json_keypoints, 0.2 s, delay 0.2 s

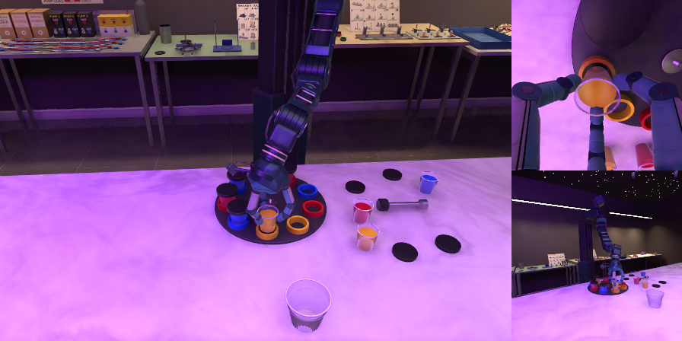R 340 -534 71, 0 0 -100, -3 100 0, 42, tips 0 -30 152, 26 15 152, -25 14 152. Base. Camera 855 -1058 671, -62 57 -54, 68 73 0
{"arm": {"points": [340.1, -534.7, 190.7, 341.0, -565.6, 70.6, 339.4, -503.3, 70.7], "thumb": [0.0, -29.5, 152.2], "index": [26.1, 15.1, 152.4], "middle": [-24.9, 14.4, 152.3]}, "base": [0.0, 0.0, 0.000]}

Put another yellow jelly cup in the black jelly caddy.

{"arm": {"points": [339.7, -534.5, 176.7, 340.6, -558.3, 56.7, 339.3, -510.9, 56.7], "thumb": [0.0, -18.5, 148.3], "index": [12.1, 5.1, 146.4], "middle": [-11.7, 6.9, 146.7]}}
